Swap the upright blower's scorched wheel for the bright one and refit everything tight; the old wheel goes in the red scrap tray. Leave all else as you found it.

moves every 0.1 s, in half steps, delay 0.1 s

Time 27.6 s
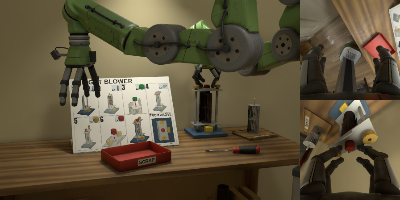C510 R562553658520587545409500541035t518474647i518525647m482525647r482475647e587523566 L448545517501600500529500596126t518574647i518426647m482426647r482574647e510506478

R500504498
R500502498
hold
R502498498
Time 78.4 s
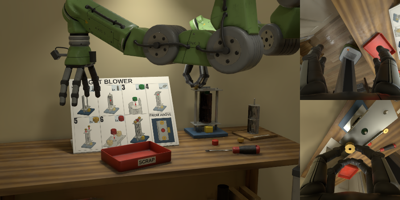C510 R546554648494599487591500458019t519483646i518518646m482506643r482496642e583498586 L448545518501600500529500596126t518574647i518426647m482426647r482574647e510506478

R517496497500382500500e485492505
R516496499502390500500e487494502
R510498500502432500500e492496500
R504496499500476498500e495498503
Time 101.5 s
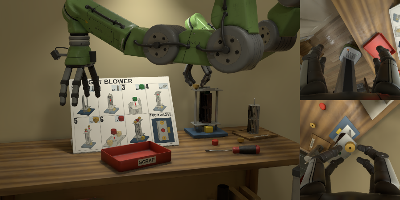C510 R551553655508599512417500555036t518474646i518526647m482525646r482475646e579520584 L448545518501600500529500596126t518574647i518426647m482426647r482574647e510506478

R509502487500602500500e495472507
R506500489500564500500e497474504
hold
hold
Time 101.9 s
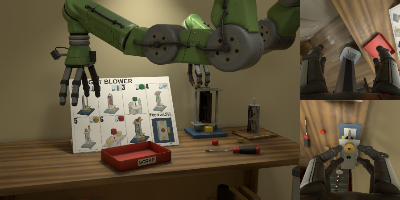C510 R552554653514599504471500596036t518474646i518526647m482525646r482475646e578515586 L448545518501600500529500596126t518574647i518426647m482426647r482574647e510506478

hold
Rt500502500i500497500m500498500r500502500
Rt500507500i500491500m500492500r500508500
R501498496t500511500i500488500m500489500r500512500
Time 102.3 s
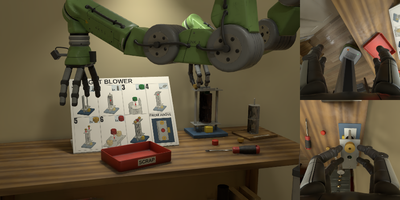C510 R552553653514599504471500596033t518476646i518525647m482524646r482476646e578515586 L448545518501600500529500596126t518574647i518426647m482426647r482574647e510506478

R501498496500492500500t500511500i500489500m500489500r500511500e500492498
R500498502500454500500t500505498i500490496m500492497r500508497e504490491
R497500506500414500500t500514493i500476488m500481490r500518490
R493500507500394500500t500523487i500463478m500472482r500528482
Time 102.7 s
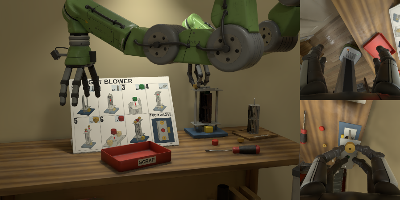C510 R552553654513599507449500586022t518481647i518520648m482512645r482489645e579514585 L448545518501600500529500596126t518574647i518426647m482426647r482574647e510506478

R491498506500390500500t500523487i500463478
R491496504500390500500t500526487i500461478m500478487r500523487
R489496502500392500500t500526488i500462479m500478488
R488496500500392500500
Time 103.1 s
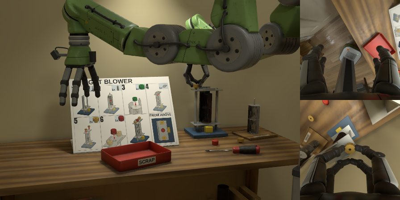C510 R549554656504599514402501521020t519482645i518518646m482505641r482495641e581516582 L448545518501600500529500596126t518574647i518426647m482426647r482574647e510506478

R489496496500390500500
R489496494500390500500
R489496492500390500500
R490496488500392500500
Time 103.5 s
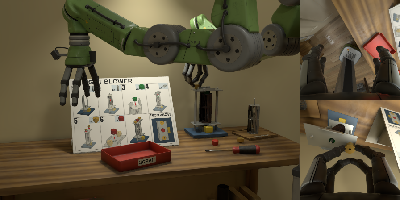C510 R546554655493599512419501442020t519483646i518518646m482505641r482495641e583516581 L448545518501600500529500596126t518574647i518426647m482426647r482574647e510506478

R492496486500390502500
R495496485500390502500e502468509
R497496483500392500500
R501496482500390500500
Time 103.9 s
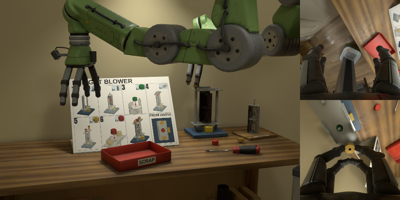C510 R544554653486599502488500401019t519482646i518518646m482505641r482495641e585511583 L448545518501600500529500596126t518574647i518426647m482426647r482574647e510506478

R503496482500390500500
R507496483500390500500
R509496483500390500500
R511496486500390500500
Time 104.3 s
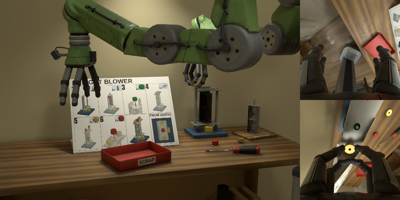C510 R545554650489599491566500424019t519482646i518518646m482505641r482495641e584503585 L448545518501600500529500596126t518574647i518426647m482426647r482574647e510506478

R513494486500392500500
R514496489502392500500e486480508
R516496493502398498500e487498506
R511492494500436498500e489500506
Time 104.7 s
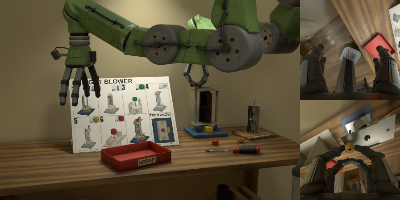C510 R548553648499599486600501496019t519482646i518518646m482505641r482495641e582496586 L448546518501600500529500596126t518574647i518426647m482426647r482574647e510506478

R505492495
R503494496500496500500
Rt499521491i501470485m500485492r500515492
Rt499514494i501479491m500493497r500507497
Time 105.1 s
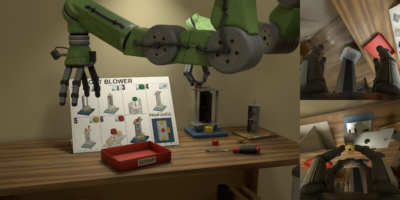C510 R549552647502599486599500516019t519482646i518518646m482505641r482495641e581496587 L448545517501600500529500596126t518574647i518426647m482426647r482574647e510506478

Rt500512496i501481494m500496499r500504499
Ri501481493r500505498
Ri501481493m500495498
R501490496t500513495i501481492
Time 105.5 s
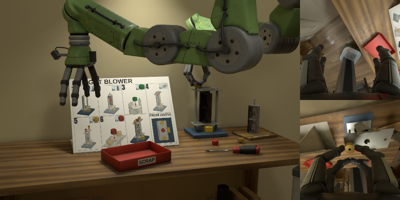C510 R549553647502599486599500516021t519481646i518518647m482506643r482494643e581496587 L448545518501600500529500596126t518574647i518426647m482426647r482574647e510506478

R501476496i501481492
R500468492500504500500i501481492
R499470484500510500500i501481492
R499480461500522500500i501481492
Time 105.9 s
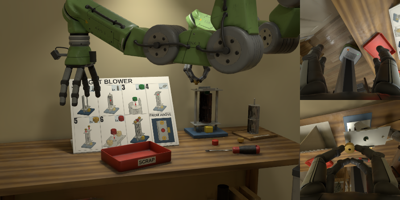C510 R548548647502599486599500513021t519481646i518518647m482506643r482494643e581494587 L448545518501600500529500596126t518574647i518426647m482426647r482574647e510506478

R500494437500536500500i501481493
R499510418498550500500t500515494i501479491m500493496r500507496
R498522414498562500500t500518493i501475489m500489494r500511494e523544433
R497534422498566500500t500520491i501472487m500486492r500514492e523542435
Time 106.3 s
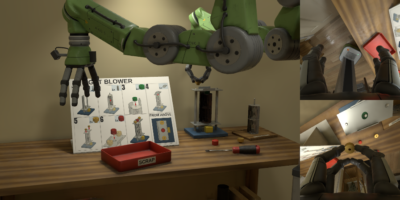C510 R548549631496599487597501476020t519481646i518518647m482506642r482494642e586502572 L448545518501600500529500596126t518574647i518426647m482426647r482574647e510506478

R494546434498568500500t500523489i501468484m500483490r500517490
R492556446498572500500t500525488i501465481m500480488r500520488
R492566456498578500500t500526487i501462478m500477486r500523486
R495578462498582500500i501462478
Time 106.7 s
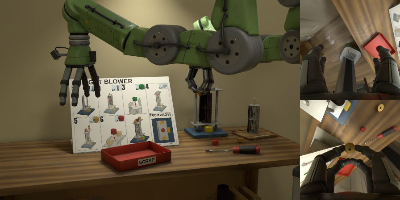C510 R546559620491599490575501434019t519482646i518518646m482505641r482495642e590512563 L448545517501600500529500596126t518574647i518426647m482426647r482574647e510506478

R498588469500586500500i501462478
R498594477500588502500i501462478
R499602485500588502500i501462478
R502606492500582500500i501462478
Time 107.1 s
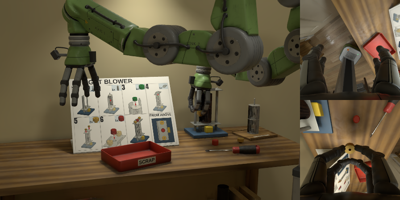C510 R545579615486599497520500402019t519483646i518518646m482505641r482495642e594530553 L448545518501600500529500596126t518574647i518426647m482426647r482574647e510506478

R502604498502570500500i501462478
R502590500502548502500i501462478
R502568500502524502500i501462478
R502546500i502462478
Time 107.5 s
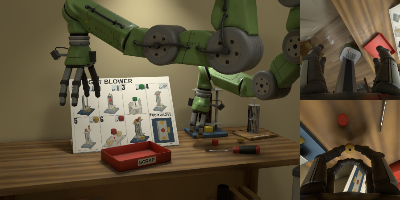C510 R545600615486599503476500403019t519483646i518518646m482505641r482495642e597540548 L448545518501600500529500596126t518574647i518426647m482426647r482574647e510506478

R502530498i502462478
R502514500i502462478
R502504500t500523489i502465482m500481489r500520489
Rt500517493i502474489m500489495r500511495
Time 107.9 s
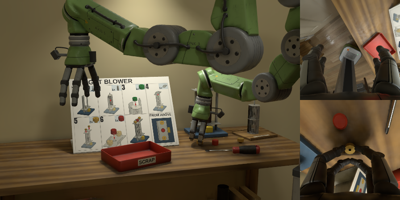C510 R545606615486599504475500403019t519483646i518518646m482505641r482495642e597542547 L448545517501600500529500596126t518574647i518426647m482426647r482574647e510506478

Rt500512496i502481493m500496499r500504499
Ri502481493r500505498
Rt500506498i501490497m500497499r500503499
Rt500501499i500499500m500499499r500501499
Rt500500499i500501500m500500499r500500499
Rt500499499m500501499r500499499
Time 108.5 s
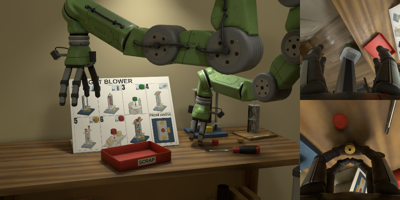C510 R545606615486599504475501403023t519481646i518520647m482507643r482493643e597542548 L448545517501600500529500596126t518574647i518426647m482426647r482574647e510506478

Rt500498500i500501500m500501500r500498500
Rt500498500i500502499m500502500r500498500
R502490498t500492500i500508499m500514502r500486502
R502476498t500486501i500513500m500522504r500478504
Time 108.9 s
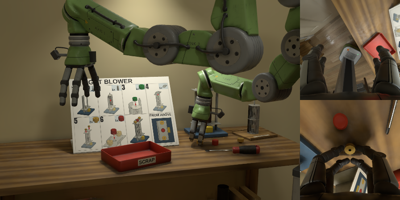C510 R545605615486599504475500403030t519477646i518523646m482511643r482489643e597541547 L448545518501600500529500596126t518574647i518426647m482426647r482574647e510506478

R502462500t500483500i500516500m500526503r500474503
R502452500498498498500t500484500i500516500m500523502r500477502
R502434500498494498500t500491500m500515501
R502410502499488496500r500492500
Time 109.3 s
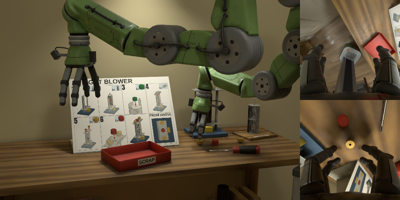C510 R545597615487599504476500403064t519459646i518539647m482537646r482463646e597540548 L448545517501600500529500596126t518574647i518426647m482426647r482574647e510506478

R503396507499484496500
R504396513499482494500m500502500r500498500
R506402520497482493500
R508406524497480493500
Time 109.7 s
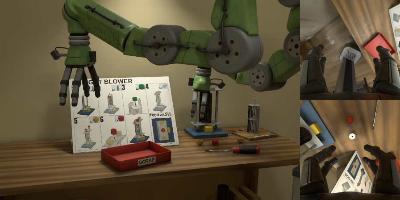C510 R546575617489599502488501401070t519457646i518543646m482542647r482458646e594534552 L448545517501600500529500596126t518574647i518426647m482426647r482574647e510506478

R510414531499480494500
R515422538499482494500
R517432540499482494500
R518440546499482494500e488432540
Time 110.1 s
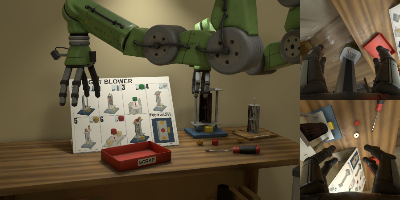C510 R548557624493600500502500400070t519457646i518543646m482543647r482457646e591521560 L448545518501600500529500596126t518574647i518426647m482426647r482574647e510506478

R520452555501484494500e490434543
R525462560501486496500
R526474566501486496500
R528482575503486496500
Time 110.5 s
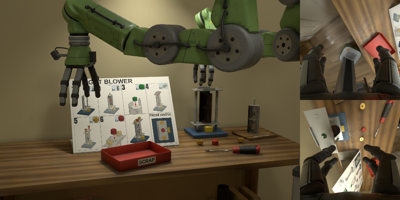C510 R553548637497600499514499401070t519457646i518543646m482543647r482457646e589508570 L448546517501600500529500596126t518574647i518426647m482426647r482574647e510506478

R528490575503488496500
R528496568503490496500
R521502551502492498500
R511510527504496499500
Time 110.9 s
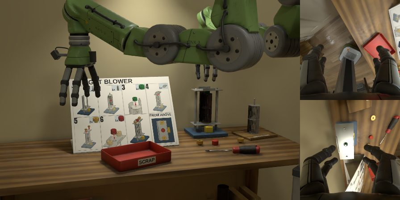C510 R559547653500600499523499403070t519457646i518543646m482543647r482457646e588501582 L448545518501600500529500596126t518574647i518426647m482426647r482574647e510506478

R506510509
R502504500
hold
hold
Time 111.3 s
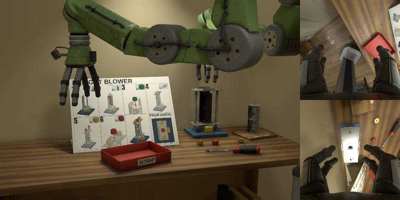C510 R560548656501600500524500403070t519457646i518543646m482543647r482457646e588502585 L448545518501600500529500596126t518574647i518426647m482426647r482574647e510506478

hold
hold
hold
R501510494
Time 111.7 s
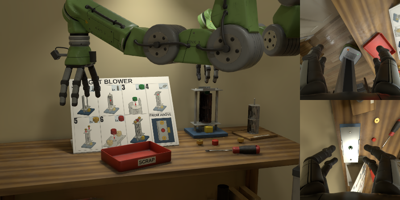C510 R560549656501600501524500403070t519457646i518543646m482543647r482457646e588502585 L448545518501600500529500596126t518574647i518426647m482426647r482574647e510506478

R502524492
R501530494
R501530496
R502526498
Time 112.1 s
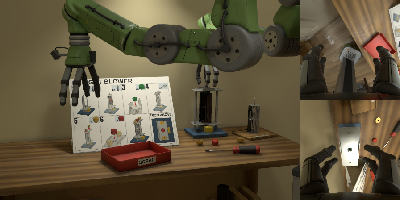C510 R560555655501600500524500403070t519457646i518543646m482543647r482457646e588506584 L448545518501600500529500596126t518574647i518426647m482426647r482574647e510506478

R500518498
R500510498
hold
R503498496500498500500
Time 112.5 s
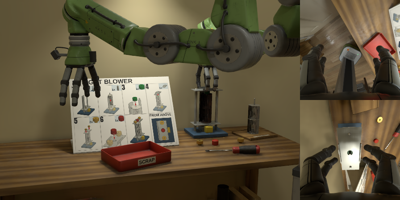C510 R560558655501600500524500403070t519457646i518543646m482543647r482457646e588507583 L448545518501600500529500596126t518574647i518426647m482426647r482574647e510506478

hold
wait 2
Rt500506500i500494500m500495500r500506500
Rt500511500i500489500m500489500r500511500
R503498496t500512500i500488500m500488500r500512500
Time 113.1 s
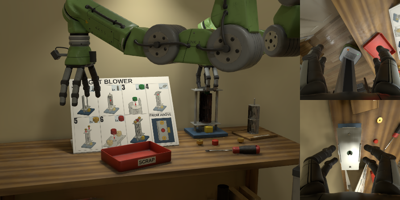C510 R560558655501600500525500403067t519458646i518542646m482542647r482458646e588507583 L448545518501600500529500596126t518574647i518426647m482426647r482574647e510506478

Rt500503500i500497500m500497500r500502500
Rt500503499i500494499m500495499r500505499
R502496498t500509498i500486497m500487497r500514497
R502486498t500514497i500480495m500481495r500521495
R501472496
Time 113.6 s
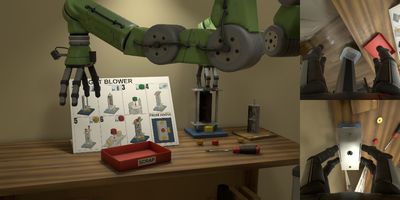C510 R560557655501600500525500403051t519466646i518534646m482534646r482466646e588507584 L448545518501600500529500596126t518574647i518426647m482426647r482574647e510506478

R499464496r500519496
R498464491
R489468471500498500500
R480474447500496500500
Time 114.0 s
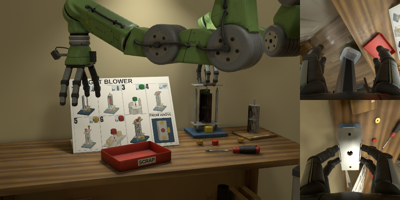C510 R560551655501600501525500403051t519467646i518533646m482533646r482467646e588504583 L448545518501600500529500596126t518574647i518426647m482426647r482574647e510506478

R469486417500494500500
R460496392498490500500
R455508383498490500500
R454516387498488500500
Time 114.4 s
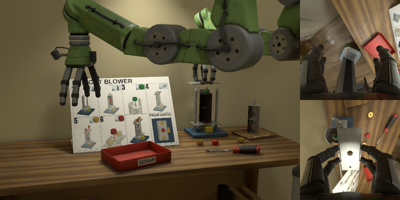C510 R553548639500600501529501404051t519467646i518533646m482533646r482467646e588506571 L448545518501600500529500596126t518574647i518426647m482426647r482574647e510506478

R457524396498488500500
R461528405498488500500
R466534412498488500500
R469540417498490500500
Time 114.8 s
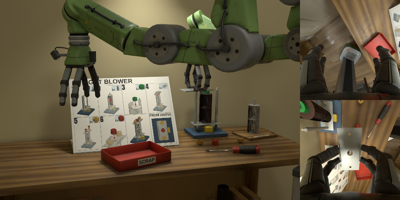C510 R544553616500600502538501407051t519467646i518533646m482533646r482467646e589513556 L448545517501600500529500596126t518574647i518426647m482426647r482574647e510506478

R474546426498490500500
R476550434498490502500
R478556443498490502500
R481560450498492500500
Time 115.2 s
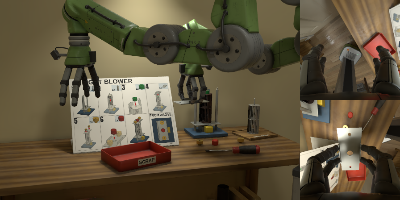C510 R536565598500600501546501411051t519467646i518533646m482533646r482467646e591522546 L448545517501600500529500596126t518574647i518426647m482426647r482574647e510506478

R484566456500492500500e508532479
R487576463500492502500e510530481
R492582470500492502500
R494586477500492502500
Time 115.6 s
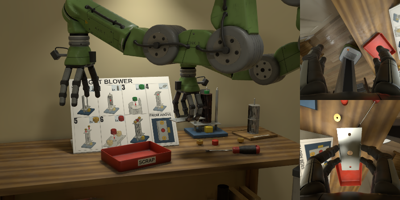C510 R533578590501600501550500414051t519467646i518533646m482533646r482467646e592528543 L448546517501600500529500596126t518574647i518426647m482426647r482574647e510506478

R495588485500492502500
R498588491500494502500
R501574496
R502556498
